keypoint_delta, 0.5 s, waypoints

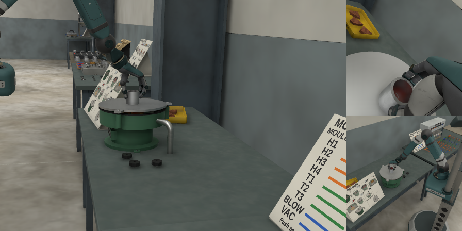R -146 282 1550, 1 100 8, 89 -4 45, 41, tips 15 18 124, 24 76 125, 6 73 125. Base. Camera 482, 1 23 97, 100 -4 0

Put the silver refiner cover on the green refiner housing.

R497498499514499507488499494t504545482i497474492m500479492 B500500500
